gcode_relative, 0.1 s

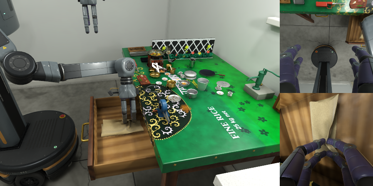R 671 -427 654, -3 -43 -90, 4 90 -43, 0, tips 22 -10 177, 22 9 177, -22 7 176, -22 -7 176. L 534 -34 1020, 0 0 -100, 0 -100 0, 151, tips 22 88 176, 22 -88 176, -22 -88 176, -22 88 176. Camera 585 -1127 1268, 17 82 -54, 98 -20 0

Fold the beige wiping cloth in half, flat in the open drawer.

T1 G91 G1 X0.5 Y0.2 Z-0.9 A-1.1 B0.2 C-0.1 S0.0
